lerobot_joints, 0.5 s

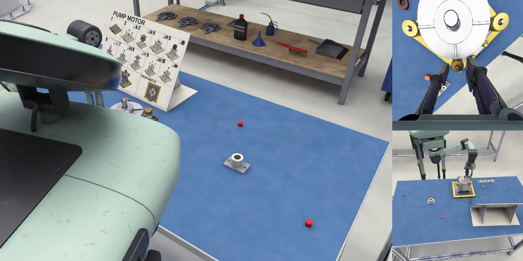R joints -88 107 70 106 68 104 44, 601 231 158, 0 0 -100, -92 -39 0, 35. Torso joints 617. Base. Camera -195 -334 796, 76 24 -61, 30 -95 0
{"j1.pos": -88.2, "j2.pos": 107.1, "j3.pos": 69.5, "j4.pos": 105.9, "j5.pos": 67.5, "j6.pos": 103.8, "j7.pos": 43.6, "grip.pos": 30, "t1.pos": 617.3, "forward.pos": 0.0, "left.pos": 0.0, "turn_left.pos": 0.0}

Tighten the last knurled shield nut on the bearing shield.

{"j1.pos": -88.0, "j2.pos": 107.1, "j3.pos": 69.6, "j4.pos": 105.7, "j5.pos": 67.6, "j6.pos": 103.8, "j7.pos": 43.7, "grip.pos": 10, "t1.pos": 617.3, "forward.pos": 0.0, "left.pos": 0.0, "turn_left.pos": 0.0}
